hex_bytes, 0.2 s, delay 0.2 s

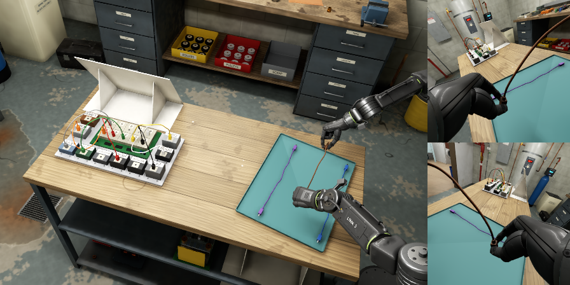R 474 1050 951, -14 91 -38, -92 2 38, 1, tips 13 30 104, 14 49 106, 5 38 53, -8 36 47, -18 35 43. L 348 1058 713, 19 92 33, 88 -1 -47, 2, tips 13 -29 104, 14 -49 105, 5 -38 53, -9 -36 47, -18 -35 43. Base. Camera 1214, 3 74 67, 100 -5 0

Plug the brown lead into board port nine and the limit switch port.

95F82570084189376AFE68017E680D7F682280D8008008008008008008008008008FC7E86A47F18A27F3FFF8098018008037FF801800800800800800800800800800800800800
